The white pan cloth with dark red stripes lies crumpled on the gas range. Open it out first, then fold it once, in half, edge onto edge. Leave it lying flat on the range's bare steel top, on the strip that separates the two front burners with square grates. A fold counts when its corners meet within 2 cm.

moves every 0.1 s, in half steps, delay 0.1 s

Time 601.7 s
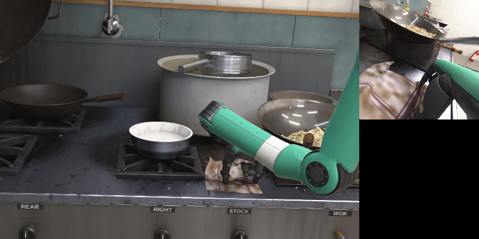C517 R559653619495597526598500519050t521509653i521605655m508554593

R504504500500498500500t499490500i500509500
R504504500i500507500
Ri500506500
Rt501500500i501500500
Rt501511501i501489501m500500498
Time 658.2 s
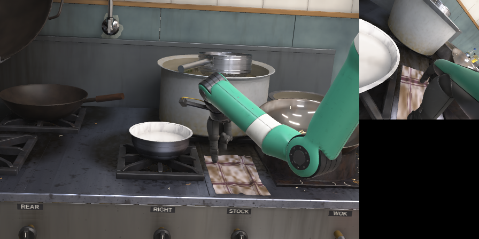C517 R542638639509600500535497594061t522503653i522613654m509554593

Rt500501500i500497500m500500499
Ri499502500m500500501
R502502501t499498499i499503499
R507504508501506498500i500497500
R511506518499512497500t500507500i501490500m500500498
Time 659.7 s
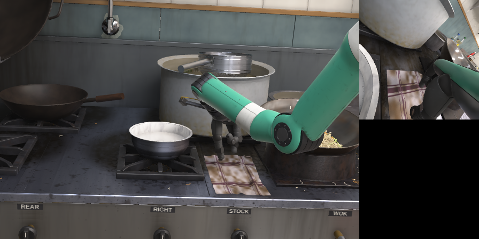C517 R550643651514599493562497579035t521519653i522594655m508554593

R512508520498514496500t501511499i501490499m500500498
R512508523498514496500t500505500i500496500m500500501
R512506523498516499500t500504500m500500501
R513506521498516499500t500503500i500496500m500500501
R513506521499514497500t501512498i502487498m500500496
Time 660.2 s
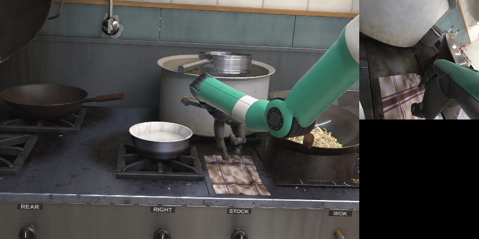C517 R554645657515598488573497569026t522525653i522590655m509554593

R512508520499514497500t500503500i500498500m500501500
R507504513498508499500t500505499i501496499m500501500
Rt499496501i499506501m500500502
hold
hold
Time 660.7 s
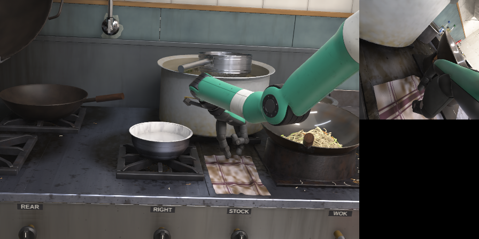C517 R556646660515598486578497563018t522531653i523584654m509555592

R512508502501488498500t500497500i500503500m500500501
R523516504499476497500t500497500i500503500
R521522503499478497500
R512524502501486498500i499501500
R506524501501492498500
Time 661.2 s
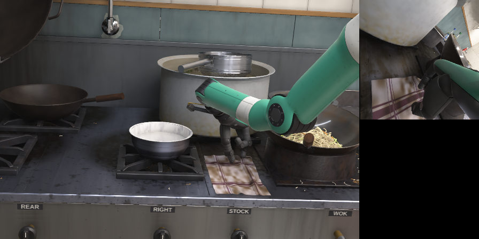C517 R560650661519597487568496573025t521527653i523589655m509554593

R503516499t500497500i499503500
R502508501500500500500
R503506502t501496500
R505506503498500499500t501494500i500504500
R505506503i500502500
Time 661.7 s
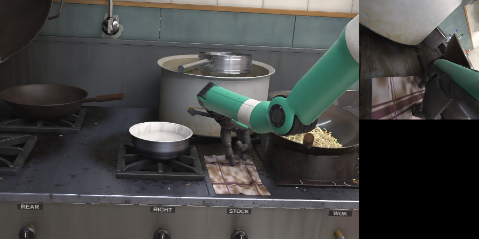C517 R560653662520597488566496575029t520524653i522592655m509554593

R505506503498500499500t502491501i500505500
R505506503t502493501i500502500
R505506503499500497500t502489501i500506500
R503506502t502493500i500502500
R503506502499500497500t502488500i499506500
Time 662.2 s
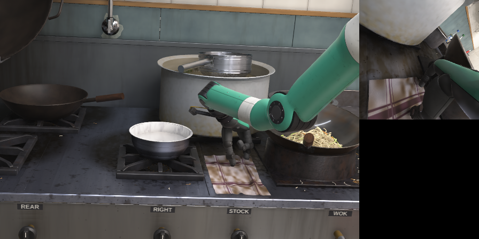C517 R562653664520597486566497575040t520516653i522599655m509554593

R504506500t503492500i500502500
R503506502498500499500t503488500i500507500
R503506502t503492500i500503500
R505506503t503489499i500507500
R505504503499498497500i500504500
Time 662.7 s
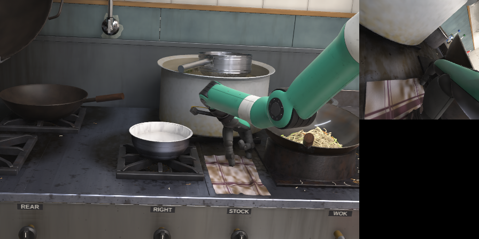C517 R563653665521597484566498575054t521506653i521605655m509554593

R505504503t502491499i500506500
R504504505i500504500
R504504505t501493500i500506500
R505504503500500500500
R505504503498500499500t501495500i500505500
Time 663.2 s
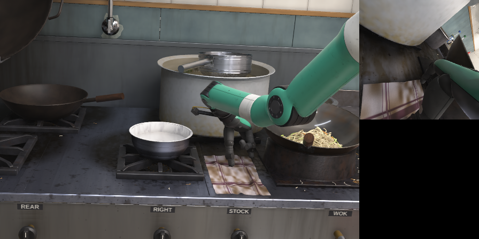C517 R564653666521596484565498576069t522495652i521614655m509554593

R504502505
R503500502t500500501
R502498501t500502501i500501500
R500496500t499507501i500498500m500500499
R498494499t499512502i500492501m500500497
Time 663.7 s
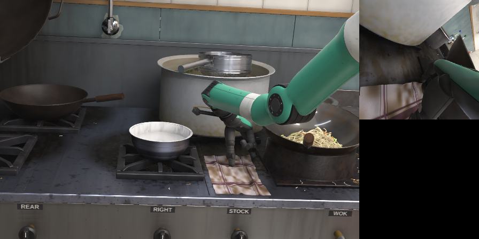C517 R565653667522596483565499576074t522492653i521618655m509554593

R489484491t499505500i501500500m499500500
R479474484500502500500t500505501i501495501m500500499
R481480485t500498499i500502499m500500502
R488490489500504500500t500501500i500499500m500500501
R491494488502506501500t500509500i500493500m500500498
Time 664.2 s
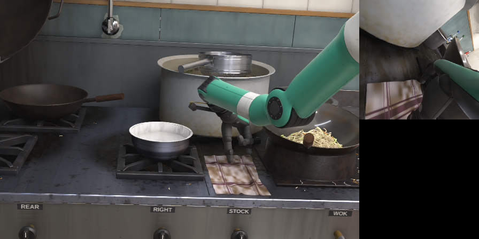C517 R561649664521596483566499575063t522500654i522613655m508554592

R490494490502506501500t500502500i500497500m500500501
R492496491502504501500t500502499i500498499m500500501
R491496492502504501500t500501499i500498499
R492496491502506501500t500503500
R491494492t500505500i500495500
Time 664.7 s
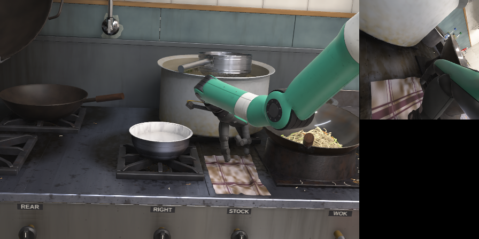C517 R559648661519597484570498572055t522506653i522608654m508554593

R492494491500504500500t500505500
R490496490502506501500t500504500i500495500
R489496491502506501500t500505500
R492496491502506501500t500503500i500497500
R492494491t500511500i500489500m500500497
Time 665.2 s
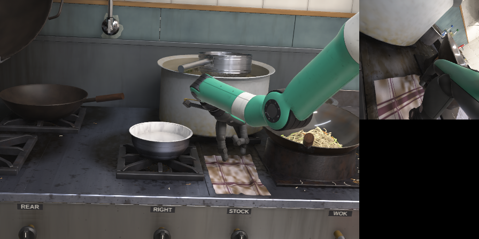C517 R556646659518597485573497568045t522513653i522602654m508554593

R492496491501504503500t500503500i500495500m501500500
R492496491501506503500t500504500m500500501
R492496491502506501500t500503500i500497500m500500501
R490496490t500511499i501488499m500500497
R492496491500504500500t500503500i500498500m500500501
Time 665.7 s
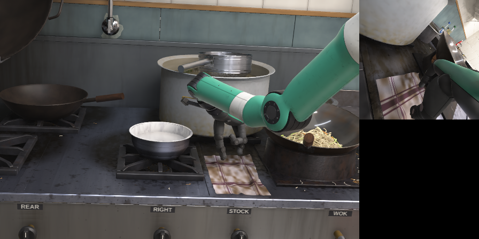C517 R553645656516598486576497564034t522520653i522593654m509554593

R496496495500504500500t500505500i500496500m500500501
R498498499t500498500i499505500
Ri499503500
R500500500
R500500496500498500500t500501500i500501500
